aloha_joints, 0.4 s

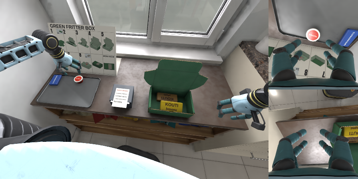R joints 40 75 -41 122 77 -92 -54, 409 -313 872, 9 1 -100, -10 99 0, 34, tips 18 -25 131, 19 25 131, -19 25 131, -19 -25 131. L joints 91 87 -101 95 84 -72 -57, 448 511 844, 16 7 -99, -41 91 0, 63, tips 18 40 131, 19 -39 131, -19 -40 131, -19 39 131. Torso joints 631. Base. Head 17 56. Camera 120 21 1319, 53 16 -83, 29 -96 0
[1.591, 1.525, -1.765, 1.658, 1.465, -1.248, -0.990, 0.57, 0.018, 0.040, 0.131, 0.019, -0.039, 0.131, -0.019, -0.040, 0.131, -0.019, 0.039, 0.131, 0.702, 1.306, -0.722, 2.137, 1.346, -1.607, -0.949, 0.30, 0.018, -0.025, 0.131, 0.019, 0.025, 0.131, -0.019, 0.025, 0.131, -0.019, -0.025, 0.131, 0.631, 0.000, 0.000, 0.000, 0.299, 0.979]

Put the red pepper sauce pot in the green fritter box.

[1.511, 1.495, -1.808, 1.631, 1.449, -1.127, -0.971, 0.59, 0.018, 0.041, 0.131, 0.019, -0.041, 0.131, -0.019, -0.041, 0.131, -0.019, 0.041, 0.131, 0.702, 1.306, -0.722, 2.136, 1.346, -1.607, -0.949, 0.30, 0.018, -0.025, 0.131, 0.019, 0.025, 0.131, -0.019, 0.025, 0.131, -0.019, -0.025, 0.131, 0.632, 0.000, 0.000, 0.000, 0.298, 0.979]
